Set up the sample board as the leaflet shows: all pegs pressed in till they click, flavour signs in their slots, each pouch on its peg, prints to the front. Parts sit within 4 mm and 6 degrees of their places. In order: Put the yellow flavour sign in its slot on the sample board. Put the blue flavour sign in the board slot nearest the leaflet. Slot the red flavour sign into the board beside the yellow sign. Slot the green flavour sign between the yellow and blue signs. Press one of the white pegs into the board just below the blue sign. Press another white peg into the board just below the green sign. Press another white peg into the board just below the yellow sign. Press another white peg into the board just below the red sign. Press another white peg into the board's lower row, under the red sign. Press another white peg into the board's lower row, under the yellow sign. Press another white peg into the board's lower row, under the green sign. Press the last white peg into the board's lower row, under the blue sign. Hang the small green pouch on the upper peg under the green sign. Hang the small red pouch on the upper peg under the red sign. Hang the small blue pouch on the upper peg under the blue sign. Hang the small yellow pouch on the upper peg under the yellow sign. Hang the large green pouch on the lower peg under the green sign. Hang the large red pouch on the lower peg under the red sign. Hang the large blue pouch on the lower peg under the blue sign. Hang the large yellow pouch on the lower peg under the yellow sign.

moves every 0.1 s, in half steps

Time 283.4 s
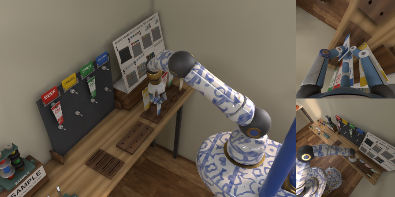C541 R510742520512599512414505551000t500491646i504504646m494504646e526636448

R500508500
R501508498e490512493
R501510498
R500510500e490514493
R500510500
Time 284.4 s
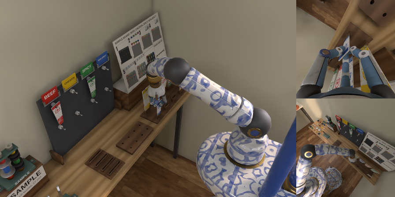C541 R510746520512599512414505551000t500491646i504504646m494504646e522641446

R500500500
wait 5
Rt500511494i487492491m513492491
Rt500500499i499500500m501500500
Rt500499500i501500500m499500500
Rt500499500i501501500m499501500
Rt500499499i501501499m499501499
Rt500498499i502501499m498501499
Rt500497499i502501499
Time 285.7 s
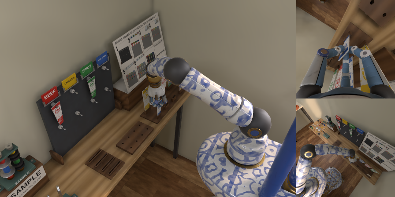C541 R510746520512599512414505551005t500488646i507506646m492506646e522641446

Rm498501500
Rt500495501i507503501m495503501
R503498499t500490501i512505501m490505501
Rt500490501i513506501m489506501
Rt500493500
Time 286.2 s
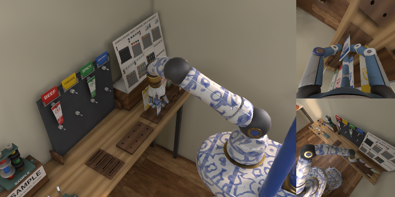C541 R510746519512599512414505551024t500478647i517510646m483510646e522641446

hold
hold
R500500500i501500500
hold
R500496500
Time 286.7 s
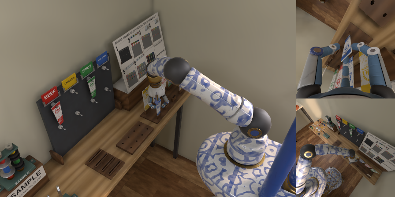C541 R510746520512599512414505551033t500475647i521513647m479512647e522641446

R500488500
R500478500
R500468500
R500464500
R500462500
